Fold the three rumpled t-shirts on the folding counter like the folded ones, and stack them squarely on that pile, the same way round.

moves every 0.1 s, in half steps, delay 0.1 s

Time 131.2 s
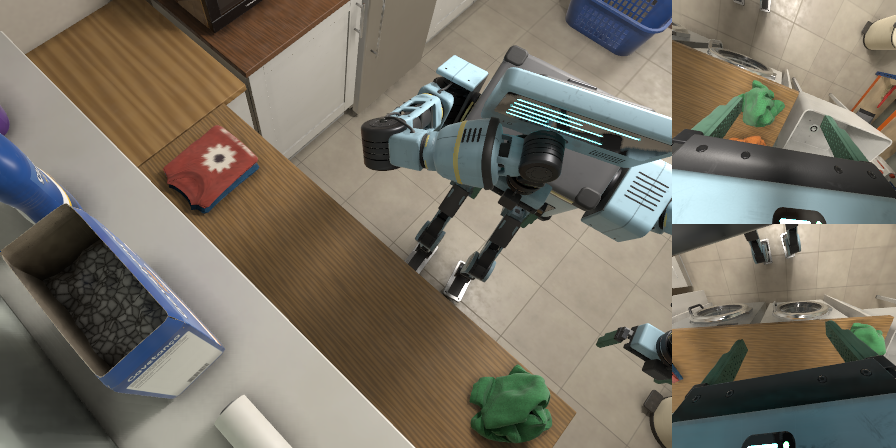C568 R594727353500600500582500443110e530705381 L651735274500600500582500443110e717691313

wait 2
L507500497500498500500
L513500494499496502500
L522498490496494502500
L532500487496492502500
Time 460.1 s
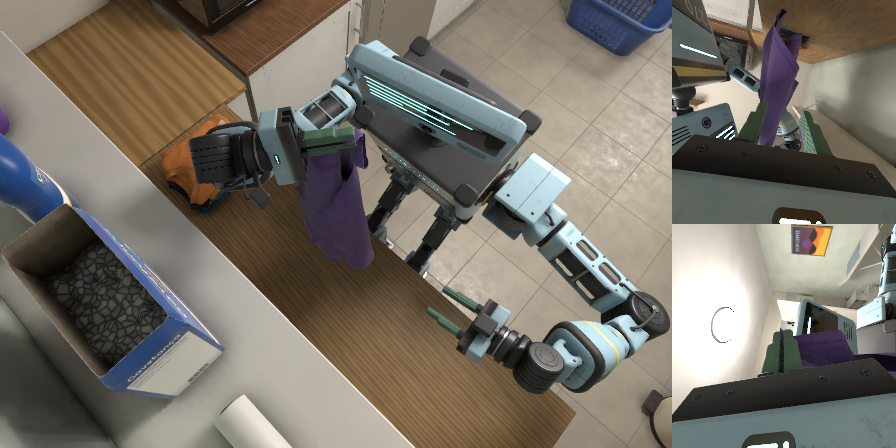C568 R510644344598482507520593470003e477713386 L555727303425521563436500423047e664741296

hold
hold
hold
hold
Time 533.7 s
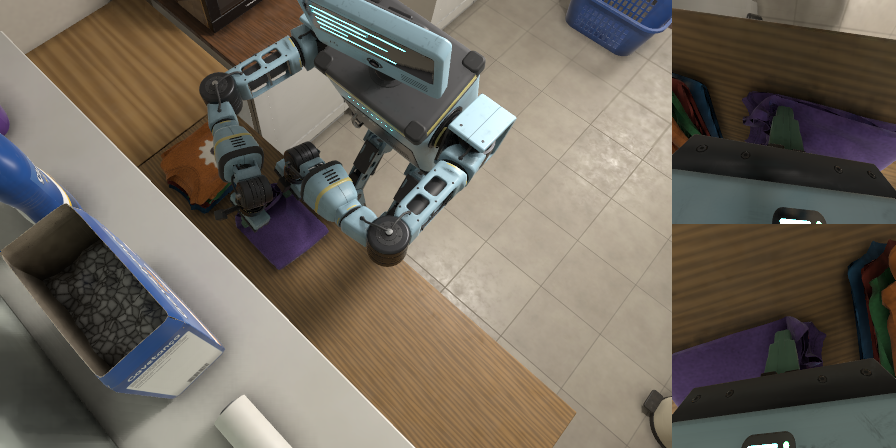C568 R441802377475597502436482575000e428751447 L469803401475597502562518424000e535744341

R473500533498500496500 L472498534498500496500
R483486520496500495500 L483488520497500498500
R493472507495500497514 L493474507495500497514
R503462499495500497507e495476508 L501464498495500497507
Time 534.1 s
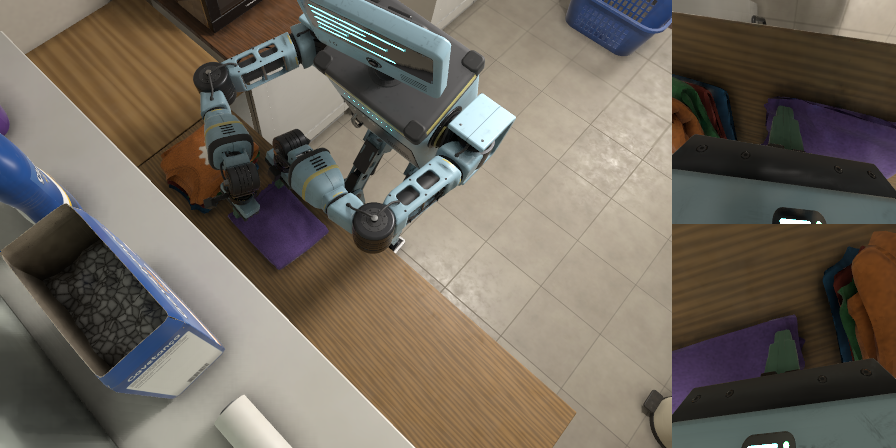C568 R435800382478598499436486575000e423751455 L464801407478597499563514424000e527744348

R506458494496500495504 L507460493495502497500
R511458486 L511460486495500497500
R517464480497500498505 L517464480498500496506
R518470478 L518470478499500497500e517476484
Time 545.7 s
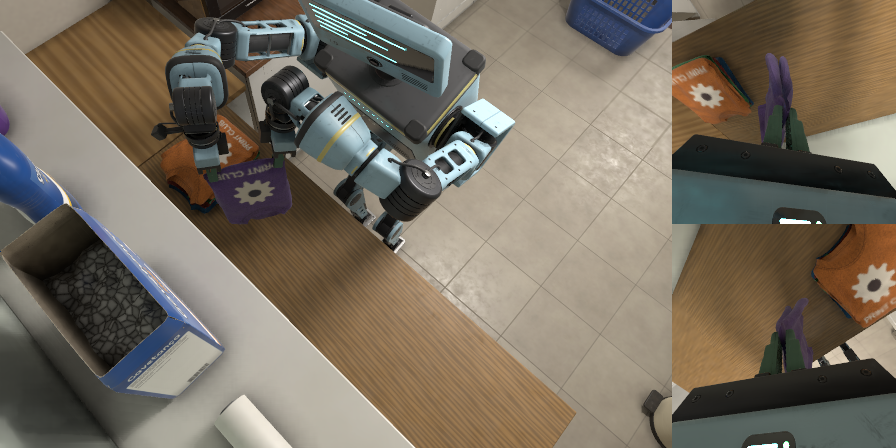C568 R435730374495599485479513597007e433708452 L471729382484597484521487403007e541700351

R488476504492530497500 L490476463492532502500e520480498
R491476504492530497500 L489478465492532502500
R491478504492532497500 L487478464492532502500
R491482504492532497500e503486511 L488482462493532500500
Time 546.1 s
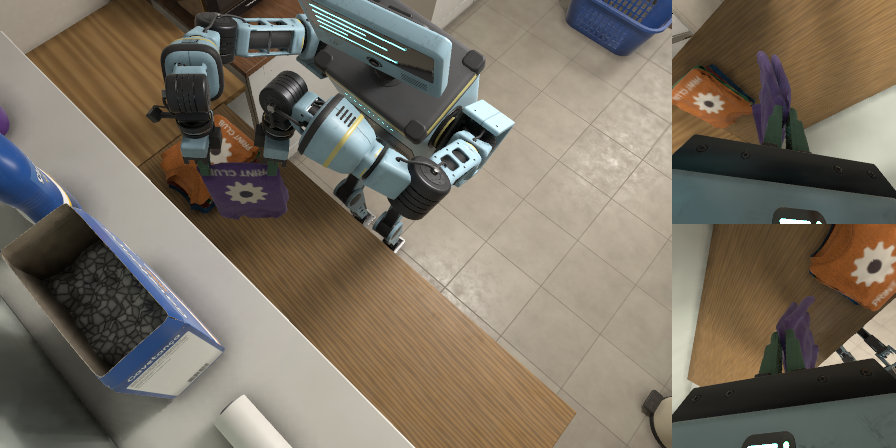C568 R432724375493598481502519598007e434706454 L469724374479596482497481402007e544697350

R492484502492532497500 L487484461493532500500
R496486502494530499500 L488486467492530502500e506500494
R496490502494524499500 L489488472493524500500
R497494501496518500500 L492494479494518501500
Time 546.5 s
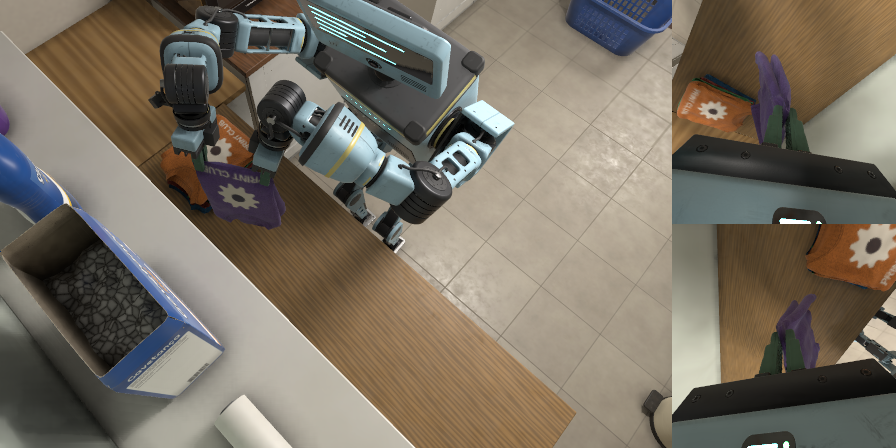C568 R431721375490597478525524594007e434704456 L466720366475595483475476406007e545698349

R497498501498510499500 L496500488497510501500
hold
hold
hold
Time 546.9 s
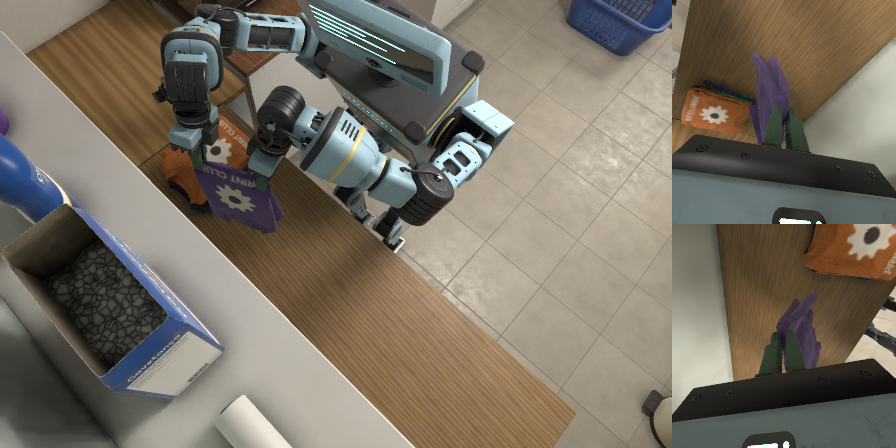C568 R430720375488597477533526591007e434703456 L465719363473595482467474409007e546699348

hold
hold
hold
hold
hold
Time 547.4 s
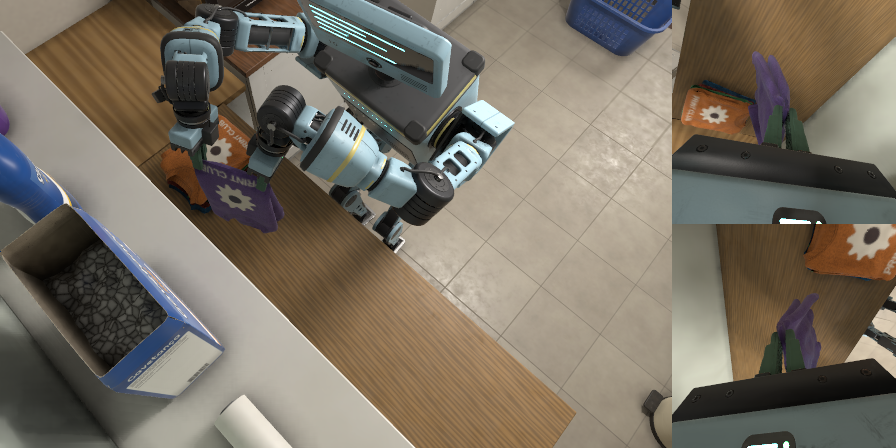C568 R430720376488597477533526591007e434703456 L465719363473595482467474409007e546699348

hold
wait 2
B499498493
B497494479
B494489462
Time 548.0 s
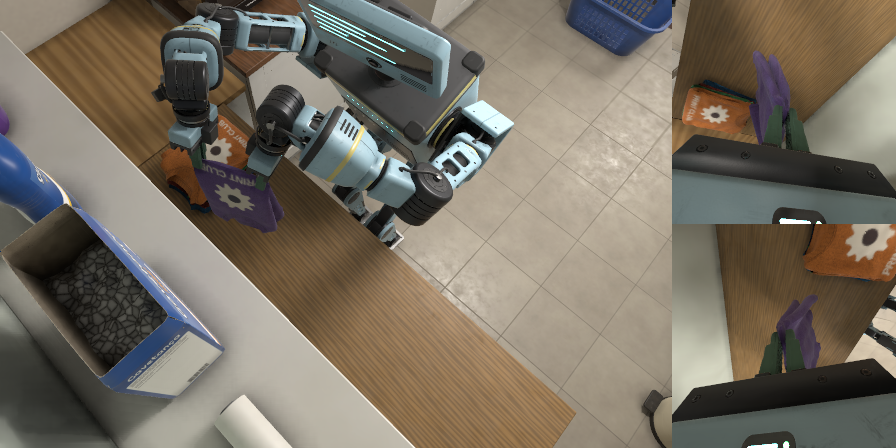C568 R429720377488597477534526591007e434703457 L464719364473595483466474410007e545699348

B492484448
B490481438
B489479433
R502500501 B489479433
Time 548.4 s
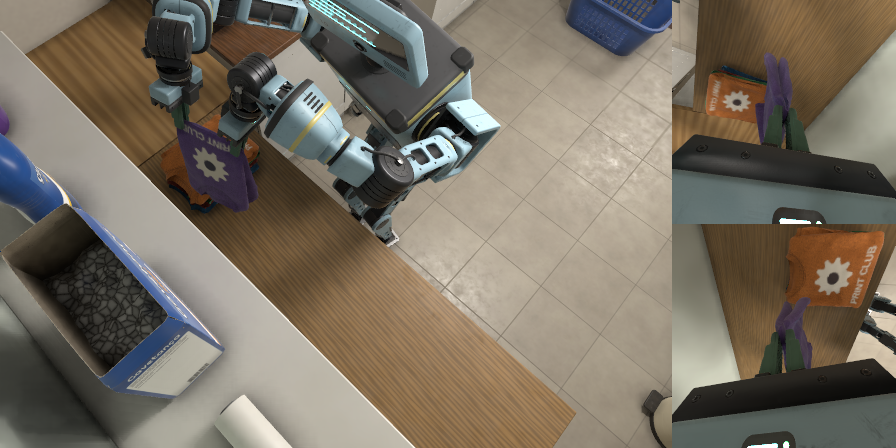C568 R415720407484597479548526584007e433703481 L447720388471595487452474416007e527699357

B490481438
B492484447
B494488461
B496493476
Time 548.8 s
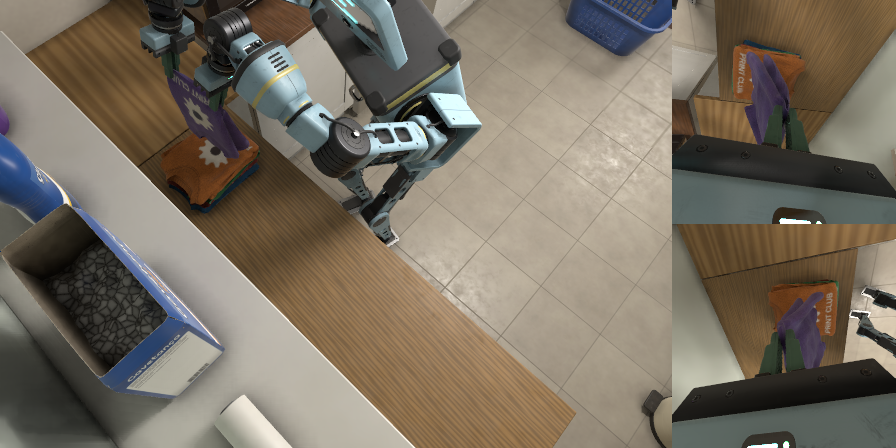C568 R406720441481596482562526574007e437703512 L434719417469595492438474426007e506699373

hold
hold
hold
hold
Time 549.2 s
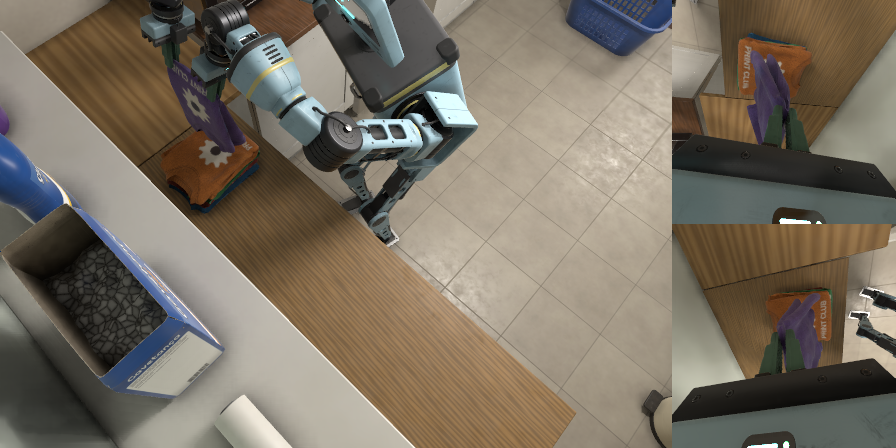C568 R405720445481597483564526572007e439703519 L433719420469595493436474428007e502699377

hold
hold
hold
hold
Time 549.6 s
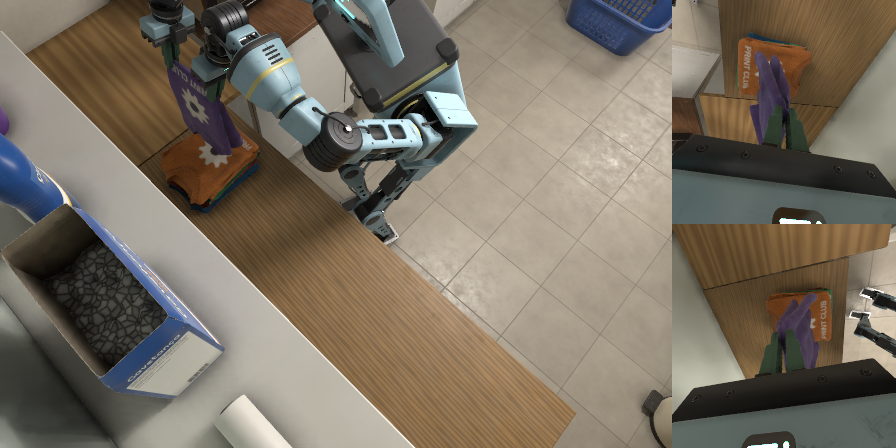C568 R405720445481597483564526572007e438703519 L433719421469595493436474428007e502699377

hold
hold
hold
hold
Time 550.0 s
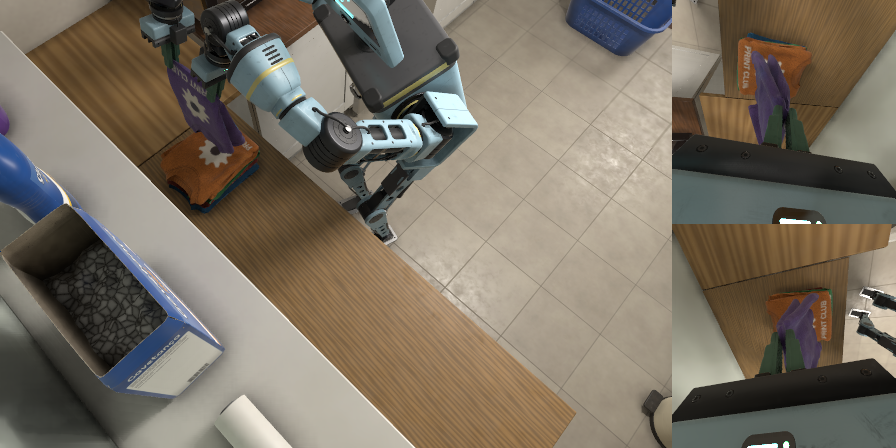C568 R405720445481597483564526572007e438703519 L433719420469595493436474428007e502699377

hold
hold
hold
hold
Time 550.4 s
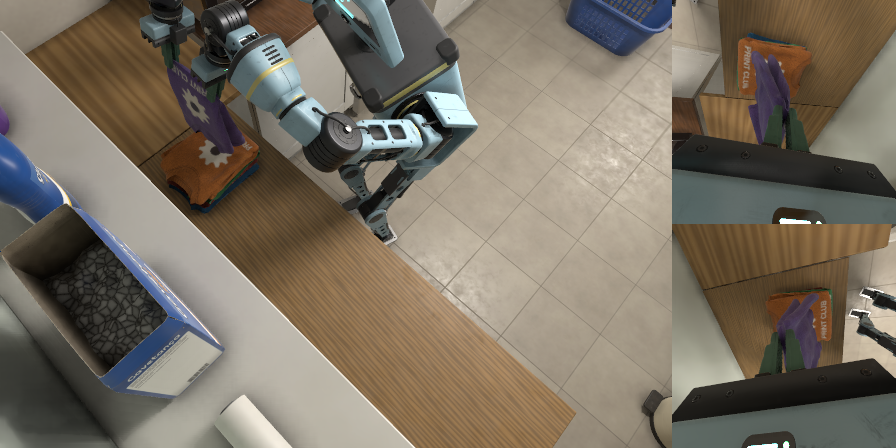C568 R405720445481597483564526572007e438703519 L433719420469595493436474428007e502699377

hold
hold
hold
hold
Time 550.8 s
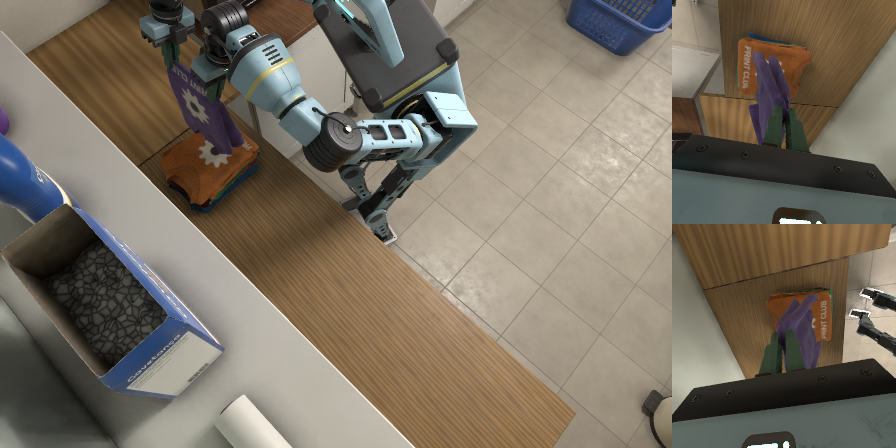C568 R405720445481597483564526572007e438703519 L433719420469595493436474428007e502699377

hold
hold
hold
hold
